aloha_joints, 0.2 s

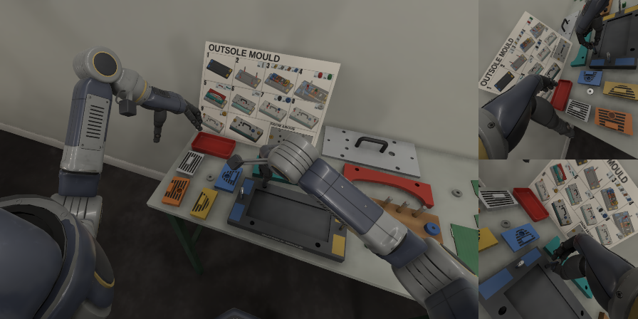R joints 3 53 -66 90 23 -83 46, 485 88 82, 0 0 -100, 92 39 0, 3, tips 16 39 124, 24 58 125, 6 55 125, -10 43 56, -22 42 51. L joints 58 52 -36 89 66 -103 -40, 486 341 163, 0 0 -100, -71 70 0, 96, tips 15 12 123, 21 -106 124, 4 -106 125, -13 -107 122, -28 -104 102. Torso joints 570. Base. Camera 106 28 607, 60 22 -77, 34 -94 0
[1.010, 0.902, -0.629, 1.557, 1.152, -1.795, -0.701, 1.00, 0.015, 0.012, 0.123, 0.021, -0.106, 0.124, 0.004, -0.106, 0.125, -0.013, -0.107, 0.122, -0.028, -0.104, 0.102, 0.059, 0.919, -1.159, 1.574, 0.402, -1.454, 0.805, 0.03, 0.016, 0.039, 0.124, 0.024, 0.058, 0.125, 0.006, 0.055, 0.125, -0.010, 0.043, 0.056, -0.022, 0.042, 0.051, 0.570, 0.000, 0.000, 0.000]

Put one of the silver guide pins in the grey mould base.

[1.010, 0.902, -0.629, 1.556, 1.152, -1.795, -0.700, 1.00, 0.015, 0.012, 0.123, 0.021, -0.106, 0.124, 0.004, -0.106, 0.125, -0.013, -0.107, 0.122, -0.028, -0.104, 0.102, 0.061, 0.918, -1.159, 1.572, 0.403, -1.450, 0.802, 0.00, 0.017, 0.045, 0.122, 0.023, 0.054, 0.124, 0.006, 0.052, 0.124, -0.011, 0.043, 0.056, -0.022, 0.042, 0.051, 0.570, 0.000, 0.000, 0.000]
